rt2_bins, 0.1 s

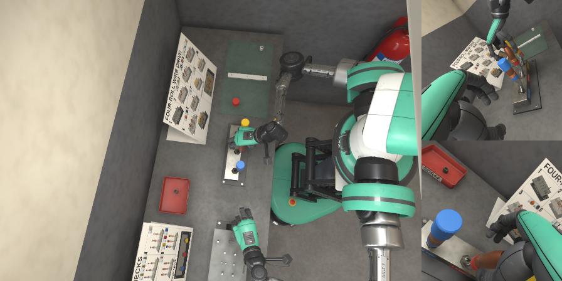R 461 19 168, 3 -1 -100, 100 0 3, 50, tips 15 14 124, 24 79 125, 6 79 125, -10 41 66, -21 39 60. L 418 304 208, 14 -38 -91, -32 86 -40, 37, tips 15 -21 124, 24 -73 125, 6 -73 125, -10 -41 66, -21 -40 59. Base. Camera 493 336 1281, 8 -28 -96, -99 -13 -5

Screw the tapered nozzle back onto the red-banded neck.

0 127 126 129 128 128 128 122 128 128 128 128 128 128 128 128 128 128 128 128 128 128 128 128 128 128 128 128 128 156 128 128 128 128 128 128 128 128 128 128 128 128 128 128 128 128 128 128
